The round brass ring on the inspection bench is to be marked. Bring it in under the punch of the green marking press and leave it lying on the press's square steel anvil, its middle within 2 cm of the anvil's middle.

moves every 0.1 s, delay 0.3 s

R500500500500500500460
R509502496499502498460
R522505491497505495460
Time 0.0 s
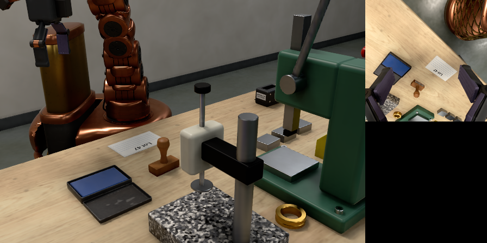C524 R431554450500600500512500599096e438496507

R536508485496508493460
R545510481495510491460
R551511479494511489460
R552510479493511488462
R553511479493511488500
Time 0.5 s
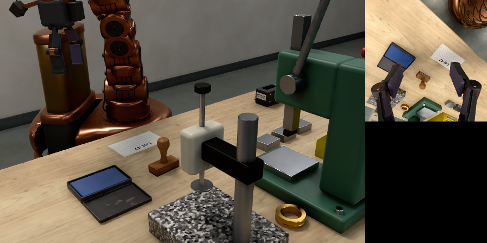C524 R442556446507600495521503598069e439496507

R553511479493511488500
R552510478492512488500
R552510479493512488500
R552511479493512488500
R552510478492511488500
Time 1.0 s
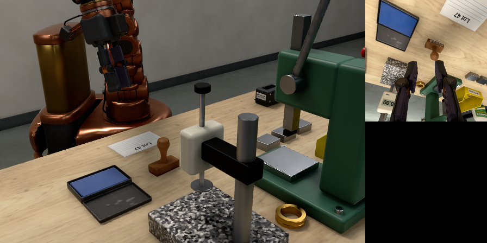C524 R469562434525595481541507591026e446499504

R551511478492511489500
R550512478493512489500e526510496
R549514476493512488500e527513494
R547517474492512488500e526516491
R545520472492512488500e525519488
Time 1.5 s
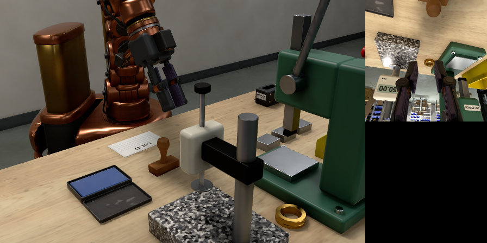C524 R497568422537586464561507579026e456504502

R542520470492511488500e525522486
R539523468494509490500
R536526467496505494500
R533526467
R529527469498501499500
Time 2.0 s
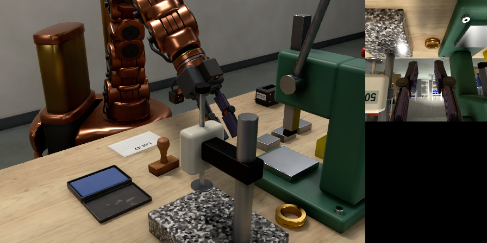C524 R521578407544573447576501565026e471513495

R524524473
R517519479
R510510487
hold
R501500500
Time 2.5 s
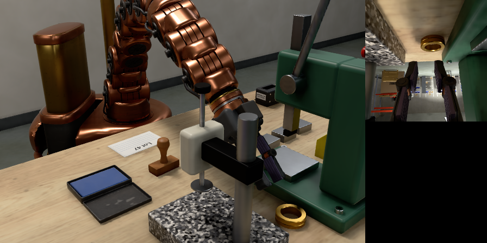C524 R536592391544571445578500562026e484530480

hold
hold
R502504496
R506512490
R507518488500501500500
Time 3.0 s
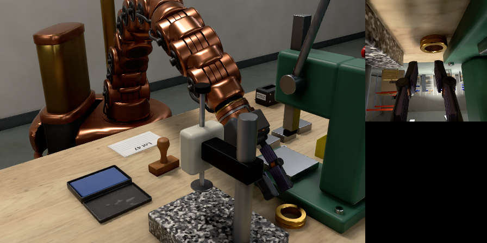C524 R538594389545569444578500562026e486534477

R506518490
R504515493
R503512496
R501508498
R501505499
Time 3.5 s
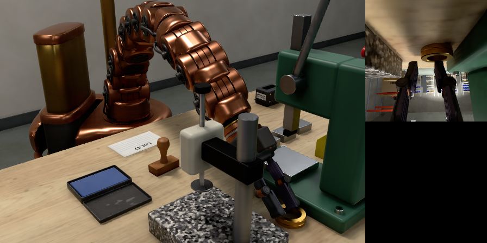C524 R541601384544570444579500561026e489540473

hold
R500500500500500500480
hold
hold
hold
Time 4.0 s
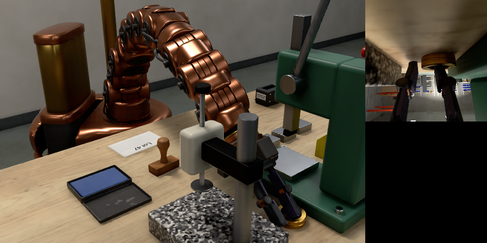C524 R541604383544570443579500561026e490543471

hold
hold
hold
hold
hold
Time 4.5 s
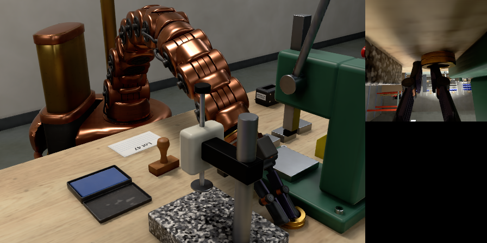C524 R541604383544569443579500561012e489543471

hold
R500496501
R499489501
R497480503
R493476507
R489476514
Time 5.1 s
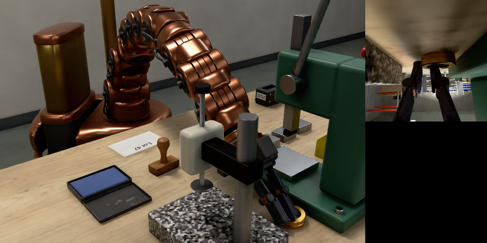C524 R541604383544570443579500561012e489542471

R487480519
R488486519
R489491516
R493495508
hold
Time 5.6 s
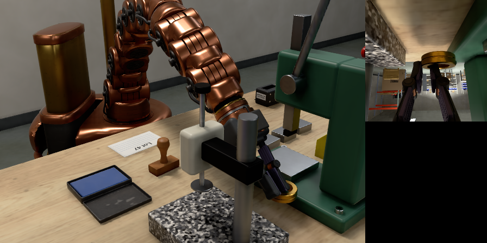C524 R537593388544569443579500561011e486533478

hold
hold
R494498510
R489498521
R488496532
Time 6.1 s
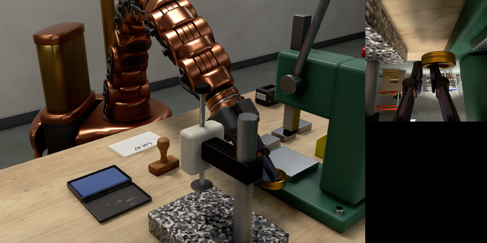C524 R534590392544570443579500561011e483529481

R490498539
R498496540
R508499538
R518500531
R523500524
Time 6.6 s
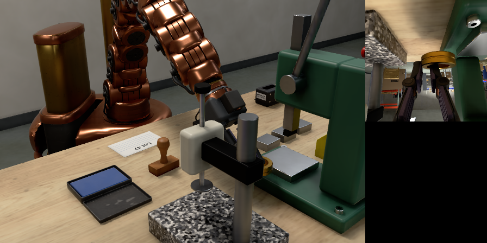C524 R529589405545569442579500561011e478521491

R524502518
R523502513
R521503503
R517503495
R511504491
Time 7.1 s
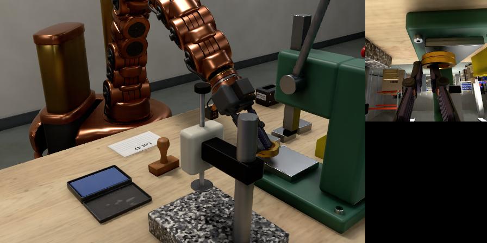C524 R538590420544570443579500561011e485517502

R508504491
R505504493
R502503496
R500502498
hold
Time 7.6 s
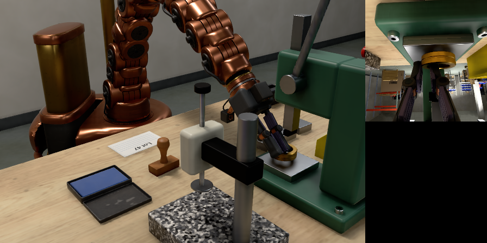C524 R546592418544570444579500561011e492520501

hold
R500501500500500500514
R500501500500500500513
hold
hold
hold
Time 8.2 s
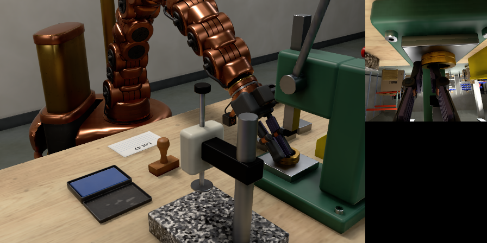C524 R547593417544570443579500561012e492521499

hold
R498496503
R495490507
R489482515
R482476523
R477472529e483475533
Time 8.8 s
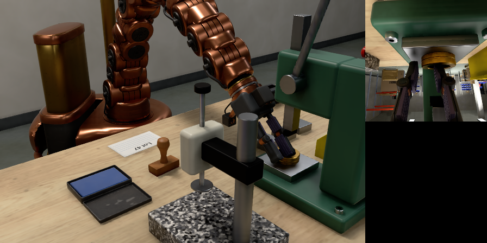C524 R546592418544570443579500561025e492521500

R475470532e481474537
R477473530500500501540
R480477526501500501540
R486485517501500501540
R494493507501500501537
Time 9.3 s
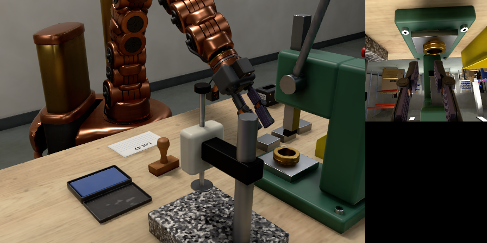C524 R536580430545569443579500561025e483510514

hold
R500500499
hold
hold
hold
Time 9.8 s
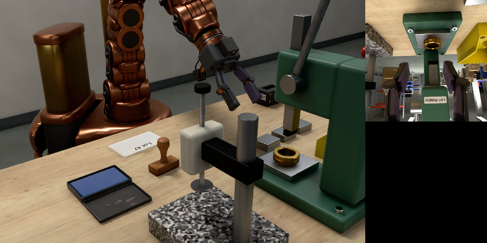C524 R531573438544569443579500561058e478504523

hold
hold
hold
hold
hold
